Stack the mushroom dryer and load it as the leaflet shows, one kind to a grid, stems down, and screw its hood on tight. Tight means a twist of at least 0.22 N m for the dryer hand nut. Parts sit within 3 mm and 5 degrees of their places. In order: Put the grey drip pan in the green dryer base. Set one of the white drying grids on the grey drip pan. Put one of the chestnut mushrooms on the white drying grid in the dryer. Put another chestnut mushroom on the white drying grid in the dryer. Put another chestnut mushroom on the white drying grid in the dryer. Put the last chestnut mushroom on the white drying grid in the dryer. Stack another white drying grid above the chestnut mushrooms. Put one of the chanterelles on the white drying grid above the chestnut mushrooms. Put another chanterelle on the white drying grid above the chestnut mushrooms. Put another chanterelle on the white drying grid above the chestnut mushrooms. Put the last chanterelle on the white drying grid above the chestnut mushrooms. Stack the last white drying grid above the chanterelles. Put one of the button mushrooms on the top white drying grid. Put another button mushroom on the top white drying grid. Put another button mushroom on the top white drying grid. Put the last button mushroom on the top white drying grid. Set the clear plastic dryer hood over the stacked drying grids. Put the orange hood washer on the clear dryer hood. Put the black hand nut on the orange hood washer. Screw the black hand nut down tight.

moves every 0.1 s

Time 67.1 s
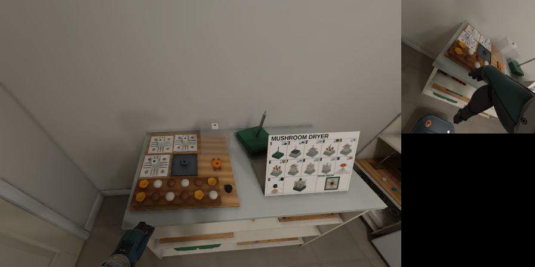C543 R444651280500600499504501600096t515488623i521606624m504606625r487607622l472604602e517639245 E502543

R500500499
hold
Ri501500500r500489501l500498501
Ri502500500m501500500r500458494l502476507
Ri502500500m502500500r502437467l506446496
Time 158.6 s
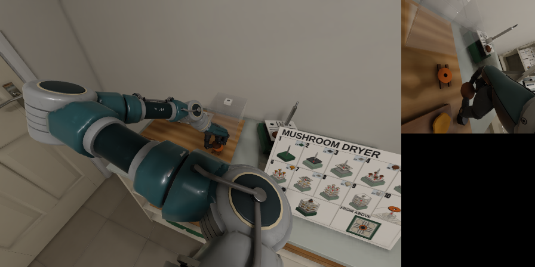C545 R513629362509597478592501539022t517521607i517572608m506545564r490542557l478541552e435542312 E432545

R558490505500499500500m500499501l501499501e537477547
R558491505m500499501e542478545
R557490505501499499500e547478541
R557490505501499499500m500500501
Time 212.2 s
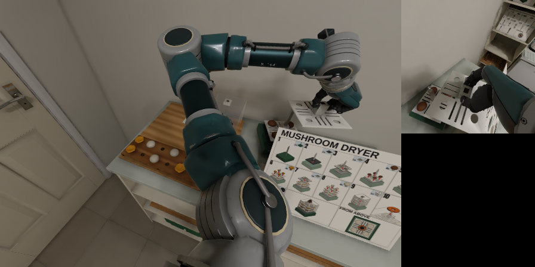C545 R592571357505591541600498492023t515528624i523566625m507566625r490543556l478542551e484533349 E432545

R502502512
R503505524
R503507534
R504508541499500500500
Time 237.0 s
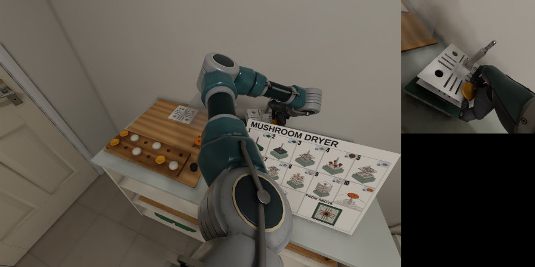C545 R581620388500600500507500600031t516515607i516579607m506544574r490542562l479539557e506548356 E432545

R500478496r500500502
R500469492500501500500r500500502l500500502
R498462480499504500500r500500502e491494499
R492459469499505501500e485492498
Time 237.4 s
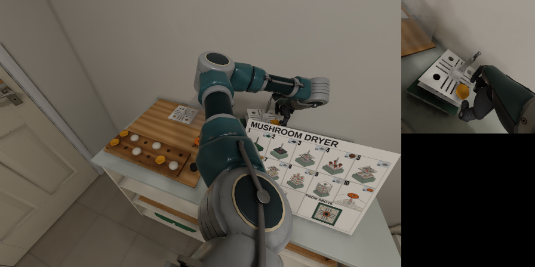C545 R581609385501600500509500600031t516515607i516579607m506544574r490541564l478539560e502547355 E432545

R479460469500504501500r500499501e476490496
R465465478500501501500
R453475490500496500500r500499501
R447485498500492500500
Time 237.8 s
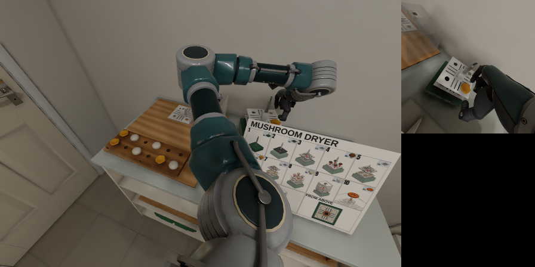C545 R569595376500600500510500599031t516515607i516579607m506544574r490540566l478539560e489542353 E432545

R444493504501488499500
R443496507501486499500
R443499508501485499500
R444500507502484499500
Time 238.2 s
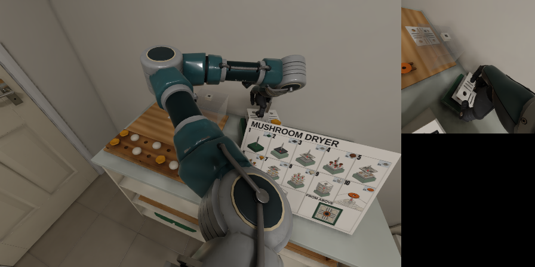C545 R546593379502600502492498600031t516515607i516579607m506544574r490540566l478539560e470541346 E432545

R445501507502483499500
R445502507502483499500
R445503508502482499500
R445503508502482499500e472502477
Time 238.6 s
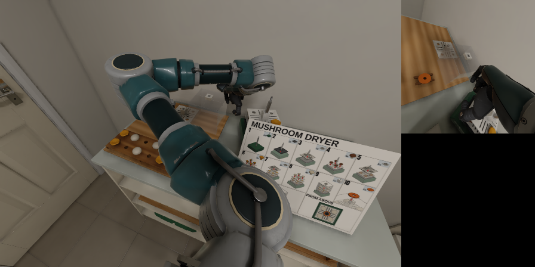C545 R523594383503600505468496595031t516515607i516579607m506544574r490540566l478539560e455542336 E432545

R445504507502481499500e475501477
R445505507502481499500e477502477
R445506507502481499500
R446506508503481499500
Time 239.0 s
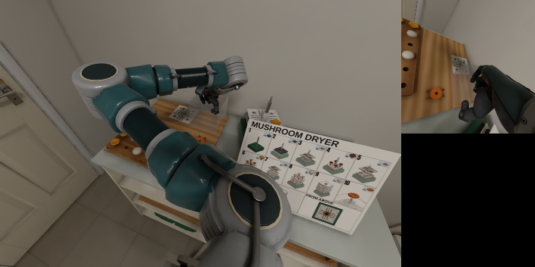C545 R503596386504600508447495585031t516515607i516579607m506544574r490540566l478539560e445543326 E432545

R447508507503480499500
R447509507503480499500
R447510507502481499500e487507483
R447511507502481499500e490507486
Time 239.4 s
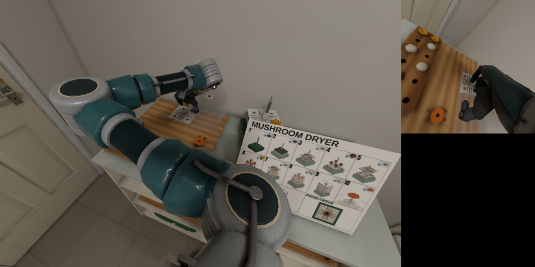C545 R481600389503599512426494567031t516515607i516579607m506544574r490540566l478539560e438547318 E432545

R447512508503481499500e491509487
R448514508503481499500e492512489
R448516508502481499500e494513492
R448518507502481499500e496514495
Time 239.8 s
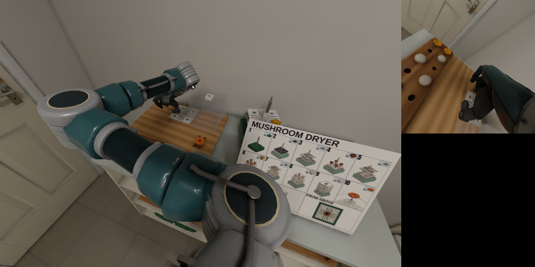C545 R457606394501599516409494541031t516515607i516579607m506544574r490540566l478539560e435551313 E432545

R449520507503481499500e498517498
R450521507503481499500e500515501
R450523506503481499500
R451524505503482499500
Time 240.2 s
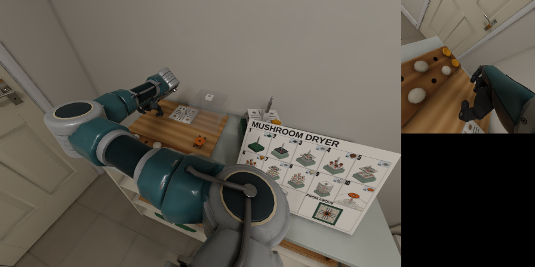C545 R435615397498598519401495515031t516515607i516579607m506544574r490540566l478539560e434557312 E432545

R451525503503482499500
R452526502503481499500e507518509
R453526500503481499500e509517513
R454526498503481499500e511517515
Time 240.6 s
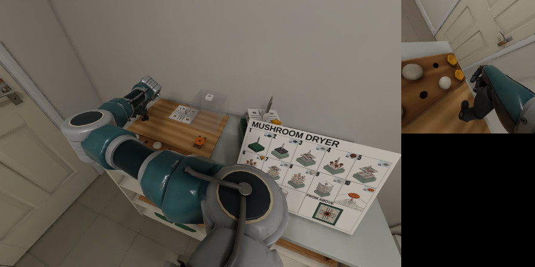C545 R415627398495598521401498489031t516515607i516579607m506544574r490540566l478539560e437564315 E432545

R456525495502482499500
R461521494502483499500
R472515494502487499500
R483509496502492500500
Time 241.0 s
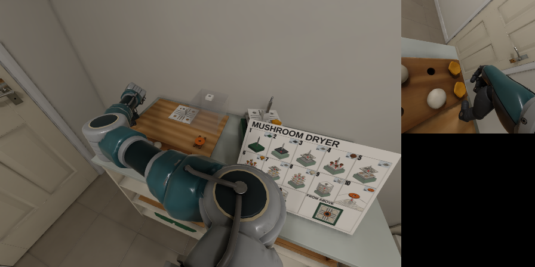C545 R400635397492597521406500467031t516515607i516579607m506544574r490540566l478539560e441571320 E432545

R493503497501496501500
hold
hold
hold
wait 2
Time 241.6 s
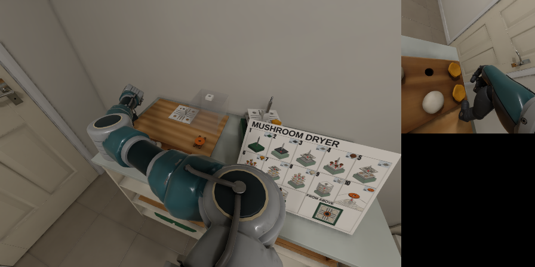C545 R397637396491597522407500462031t516515607i516579607m506544574r490540566l478539560e442571321 E432545

R502499498
hold
R502499498
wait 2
R501502498
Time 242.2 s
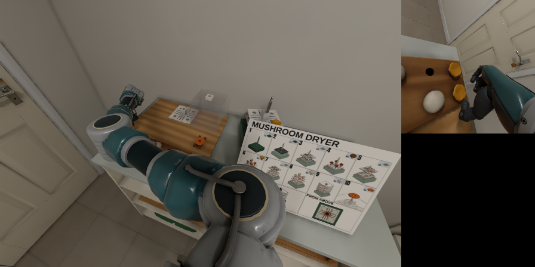C545 R397637396491597522407500462031t516515607i516579607m506544574r490540566l478539560e442571321 E432545

R501505498
R501510498501500500500
R501514499
R501517498
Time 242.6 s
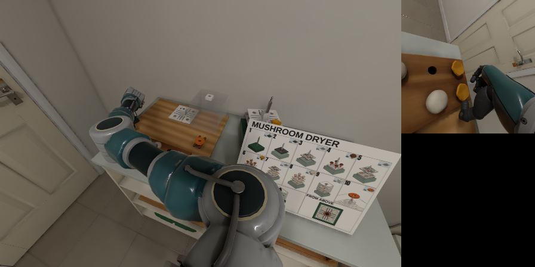C545 R397641396491597523407500462031t516515607i516579607m506544574r490540566l478539560e443574321 E432545

R502516498t500503499i500497500
R502512498t501505499i501495500
R501507498
R501503498t501504500i501495500
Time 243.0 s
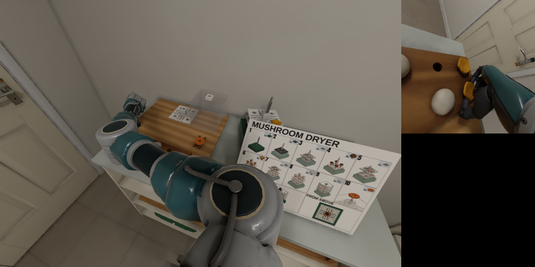C545 R397647396491597523407500462025t516519606i517575607m506544574r490540566l478539560e444577322 E432545

Rt500503500i500495500
Rt500499500i500499500
Rt500501499i500498499m500500499r500500499l501500499
R502497499t500504499i500496499m500500497r500500497l501500497
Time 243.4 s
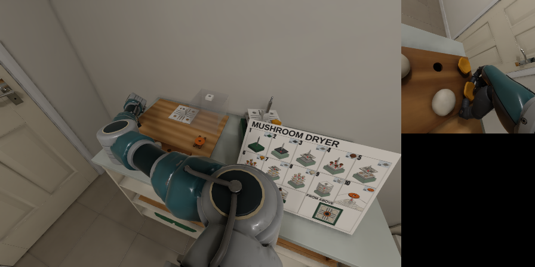C545 R397647396491597522407500462024t516520606i517573607m506544573r490540566l479539559e444577322 E432545

R501491498t500506499i501495499
R501480498t500504499m500500497r500500497l501500497
R501472497t500503500i500497500m500500497r500500497l501500497e494484499
R501471498m500500497r500500497
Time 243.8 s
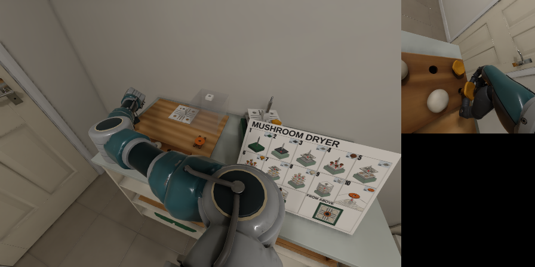C545 R397639396491597523407500462022t516521606i517573608m506544569r490540561l480539555e442573321 E432545

R500477498500500499500m500500497l500501498
R501487499r500501498
R501494499
hold
hold
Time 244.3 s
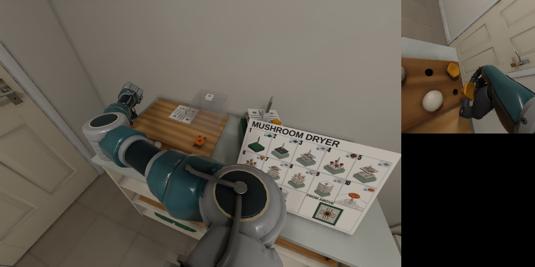C545 R397634396492597523407501462022t516521607i517573608m506544567r491541559l479540554e441570320 E432545

R506498497500502500500t501502499r499501500
R513496496500506500500m500500501r499501501
R524491499501511501500l500500501
R532485504501515501500r500500501
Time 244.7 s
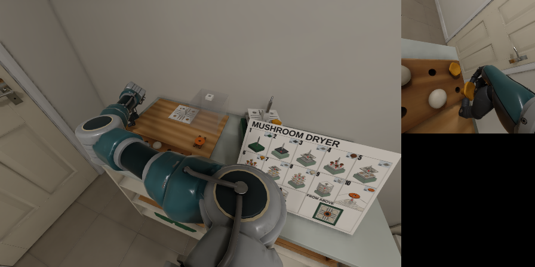C545 R401634395493597523405501467022t517521606i517573608m506544567r490541560l479540554e438569316 E432545

R538479510500518500500e495487494
R540476513499519500500
R542475514500519500500
R543474513500520499500r500500499l500500499
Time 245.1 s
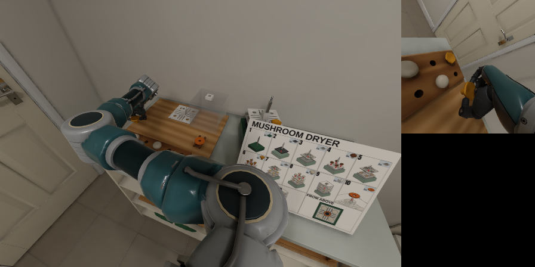C545 R418624401499597525400500495022t517521606i517573608m506544567r490541561l479540555e436563314 E432545

R543474512500520499500t499502500
R543474511500520500500e502485505
R545475511500519500500l501500500
R546475510500519500500r500500501
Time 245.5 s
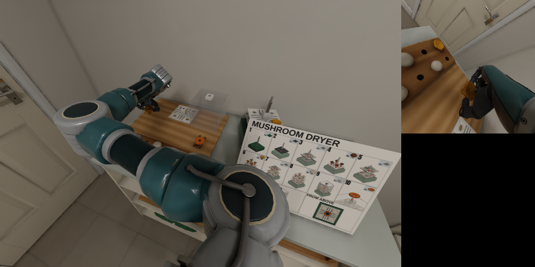C545 R434615406505597524402500520022t516521607i517573608m506544567r490541560l478540554e436557315 E432545

R548476508500520499500
R549477506500520499500e505490508
R549478504500520500500e506489509
R550479503500519500500e507490510
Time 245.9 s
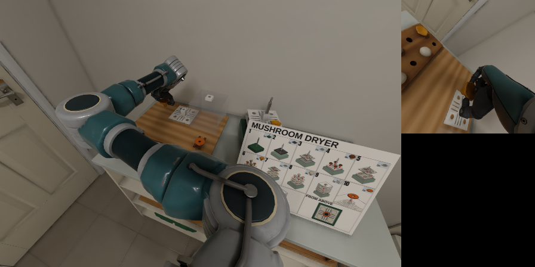C545 R456606410512597521413500549023t516521607i517573608m506544567r490541560l479540554e438554318 E432545

R551482501500519500500e508492511
R552482501500520499500e509492512
R552484499500520499500e508493510
R553486497500520500500e511495514
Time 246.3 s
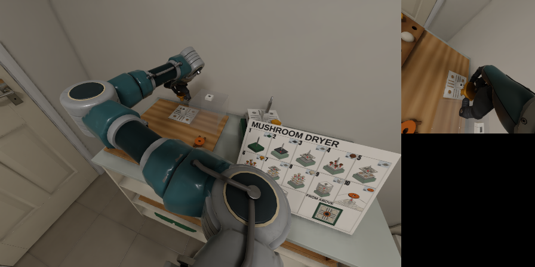C545 R474599411517597517427500569022t516521607i517573608m506544567r490541560l479540554e441550321 E432545

R554488495501519500500e511497514
R556490495501520499500e513498516
R556495494500520499500e514500516
R555497494500519500500e515500517
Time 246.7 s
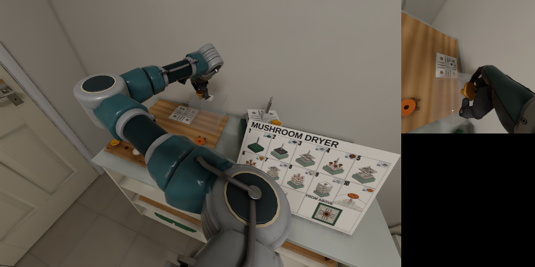C545 R499595409522597512452500588022t516521607i517573608m506544567r490541560l479540554e445548327 E432545

R556500493500519500500
R556502493500520500500
R556506493500520500500
R555509495500519500500
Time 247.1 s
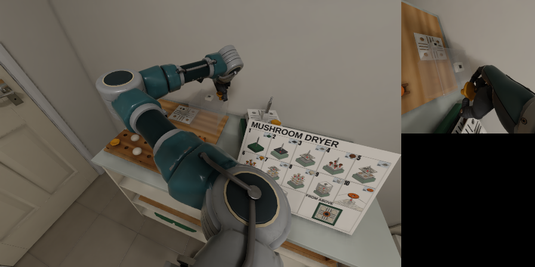C545 R522596407524597505478500598022t516521607i517573608m506544567r490541560l479540554e452550335 E432545

R554512496500519499500e524507520
R554515498500520499500
R553517501500520500500
R552520503500519500500
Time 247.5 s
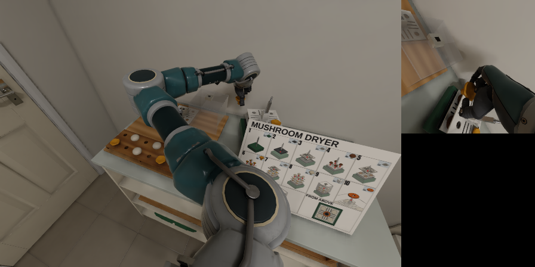C545 R541601406524597499502500600022t516521607i517573608m506544567r490541560l479540554e463553343 E432545

R549520506500519499500
R544520508501517499500
R533515508501513499500
R521509505501509500500
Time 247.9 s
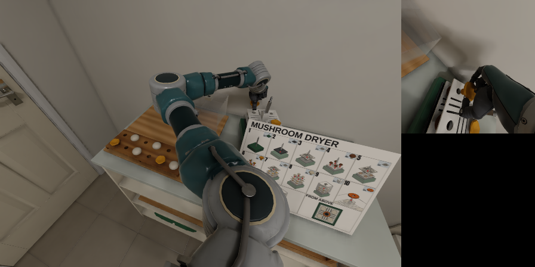C545 R561610409523597493529500596022t516521607i517573608m506544567r490541560l479540554e474558349 E432545

R509503502t501503499r500500499
R503500500t501502500
R501499499500500499500
hold
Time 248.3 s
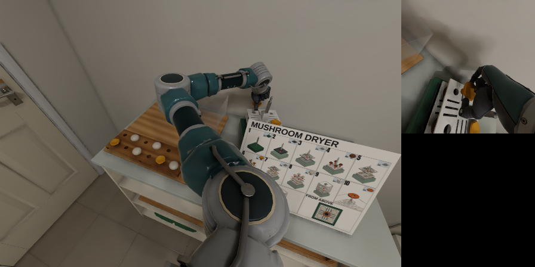C545 R564611410523597492532500595023t517520607i517572608m506544567r490541560l479540554e476558350 E432545

Rt500502499r500500501l500500501
hold
hold
R500499498
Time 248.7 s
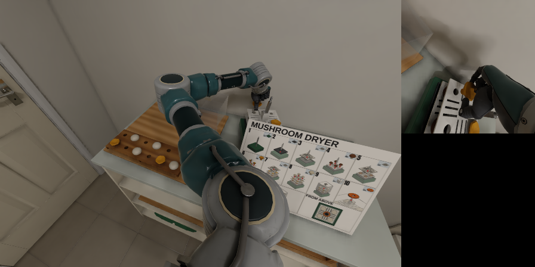C545 R564611410524597492532500595023t517521606i517572608m506544567r490541561l479540555e476558350 E432545

hold
R500500498
hold
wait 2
R500503498
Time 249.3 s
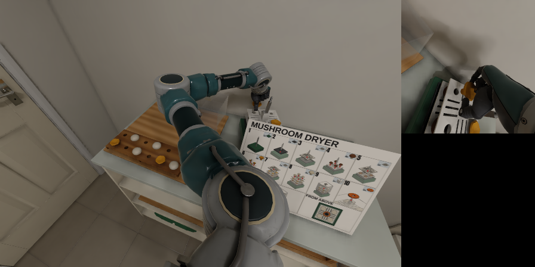C545 R563611410524597492532500595023t517521606i517572608m506544567r490541561l479540555e476558349 E432545

R499508499
R498514500
R498516500e503504501
R499515499e503503501
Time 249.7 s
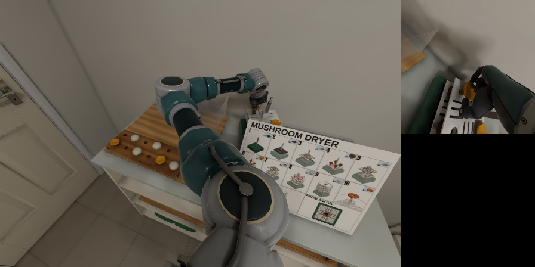C545 R563617410523597492532500595023t517521606i517572608m506544567r490541561l479540555e476560349 E432545

R500512498
R500510498
R501507499
hold
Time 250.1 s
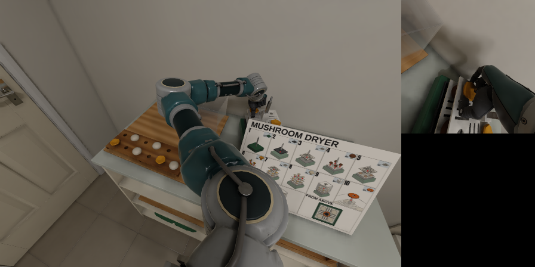C545 R563621411524597492532500595023t517521606i517572608m506544567r490541561l479540555e476561349 E432545

hold
R500499498
hold
hold
R501499498
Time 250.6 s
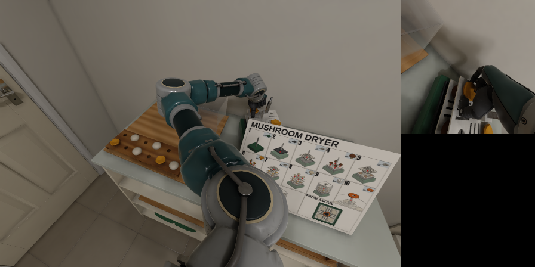C545 R563621410524597492532500595023t517521606i517572608m506544567r490541561l479540555e476561349 E432545

R502499498t499501500i500498499
Ri500499500
Rt500499500i500501500
Rt500498500i500501500
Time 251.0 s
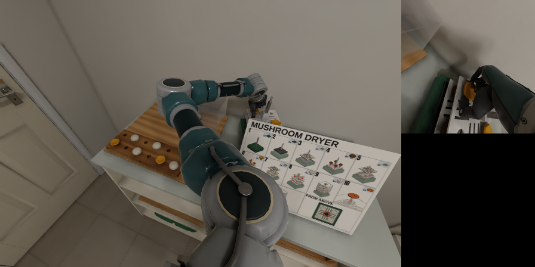C545 R563621410524597492532500595023t516520607i516573608m506544567r490541561l479540555e476561349 E432545

Ri500502500
Rt500497500i500502500
Rt499496501i499504500m500500501r500500501l500500501
Rm500500504r500500502l500500502
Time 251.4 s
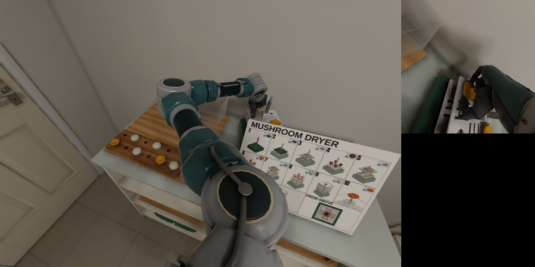C545 R563621410524597492532500595028t516517607i516576608m506544568r490541561l479540555e476561350 E432545

Rt500499500m500500505r500499503
Rm500500504r500499503l500500502
Rm500500503r500500502l500500502
R501495498r500500502
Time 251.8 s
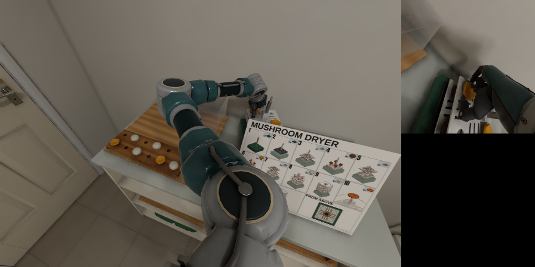C545 R563621410524597492532500595030t516516607i516578608m506543573r490540564l478540558e476561350 E432545

R501488499
R499477501500498500500
R495469503500496501500l501499501
R485467505499490501500
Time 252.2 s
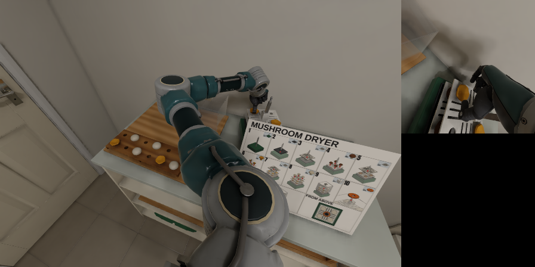C545 R562613411524597493530500595030t516516607i516578608m506543574r490540566l478540559e476559349 E432545

R475471505498484502500
R468479499498480502500
R465485491498480502500
R463491483498480502500e481488490
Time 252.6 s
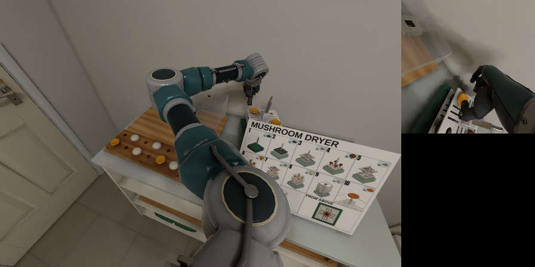C545 R550604412523597496506503600030t516516607i516578608m506543574r490540566l479539560e471554347 E432545

R461494478498481503500
R459497475498481503500
R459499473498481503500
R458500471498480502500
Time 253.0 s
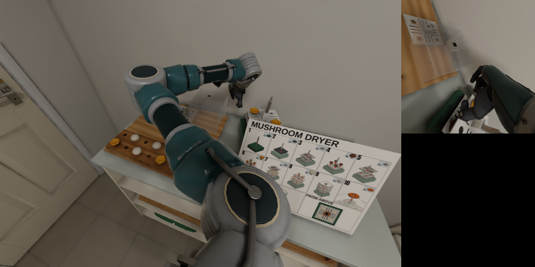C545 R533602403521598499478505597030t516516607i516578608m506543574r490540566l479539560e461550341 E432545

R457501469498480502500
R456502468497481502500
R456502467497481503500e477493479
R455502467497480503500e478494478
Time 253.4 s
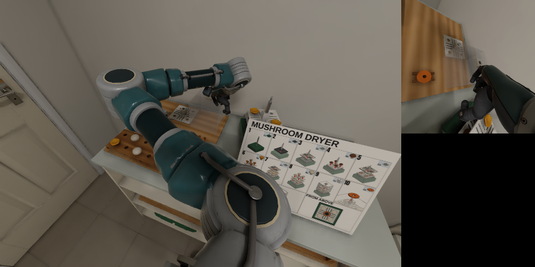C545 R516603391519598502452507588030t516516607i516578608m506543574r490540566l479539560e450548332 E432545

R454502467497480503500e478495476
R454503468497481502500e477498473
R453503469498481502500e478497471
R453504470498481502500
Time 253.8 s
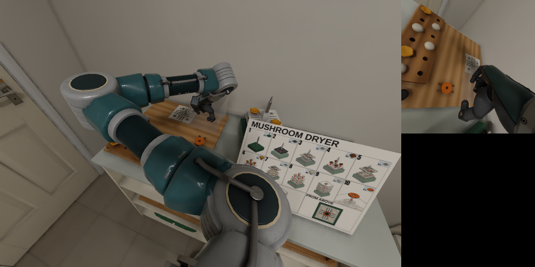C545 R499604380516599504433508573030t516516607i516578608m506543574r490540566l479539560e440546321 E432545

R453504472497480502500
R453506474497480502500
R453507477497481503500
R455510479498481503500e489494475
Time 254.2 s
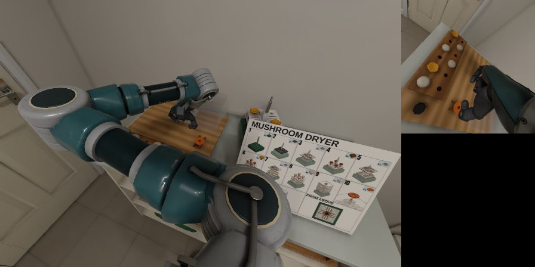C545 R477606369512599504413508549030t516516607i516578608m506543574r490540566l479539560e432547308 E432545

R457512482498481502500e495476479
R460515485498480502500e500471487
R463518488498480502500e503474494
R468522490498481502500e506481503
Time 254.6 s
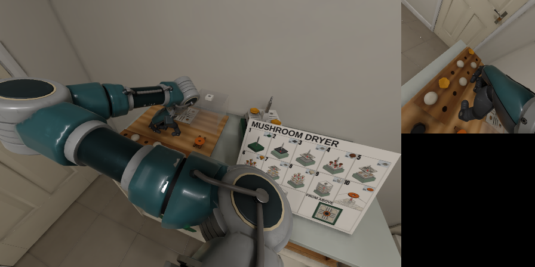C545 R460613363508600504403507523030t516516607i516578608m506543574r490540566l479539560e431537301 E432545

R473524491498481502500e509483510
R480526492498481503500e509492516
R486527492498480503500e505506516
R493528492498480502500e502519516
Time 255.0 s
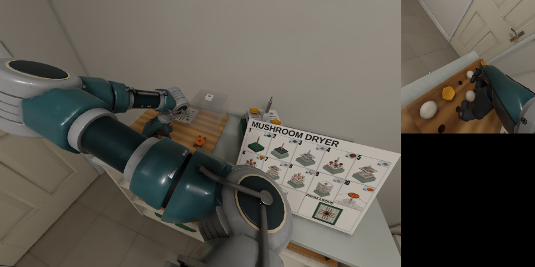C545 R450624360504600502400504496030t516516607i516578608m506543574r490540566l479539560e434534305 E432545

R497527491498481502500e502523516
R502525490498482502500e502521514
R505522490498483502500
R506516492499487502500
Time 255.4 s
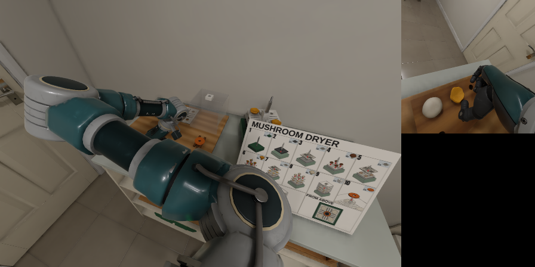C545 R450634356501600500405501470030t516516607i516578608m506543574r490540566l479539560e435542311 E432545

R505510494499492501500
R503504496500496501500
hold
hold
